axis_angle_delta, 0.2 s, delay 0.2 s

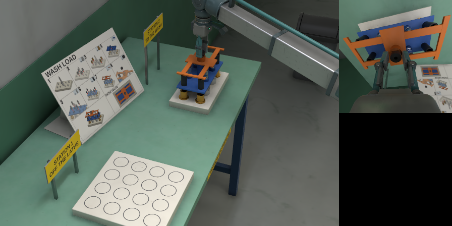R 834 -449 167, 0 -1 -100, 24 97 0, 35. Base. Camera 464 1264 1138, 23 -77 -59, -96 -28 0

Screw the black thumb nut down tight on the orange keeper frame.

position: 0.0 0.0 0.1; rotation: 0.00 0.00 1.00 48.9
base: 0.0 0.0 0.0
